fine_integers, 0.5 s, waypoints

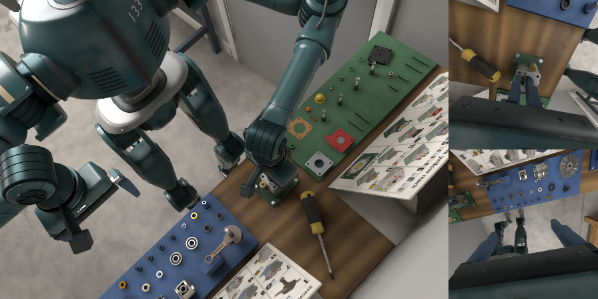R 348 -229 298, 0 0 -100, 0 -100 0, 110. L 448 66 77, 0 0 -100, -100 0 0, 12. Base. Camera 692 -94 888, -42 14 -89, 66 72 -20
34783,-22933,29786,-31404,15,1,11000,44846,6554,7711,22263,-22164,-15,1159,0,0,0

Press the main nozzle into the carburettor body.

34783,-22935,29785,-31404,16,1,11000,44106,6917,8172,22264,-22163,-12,1159,-9,7,1
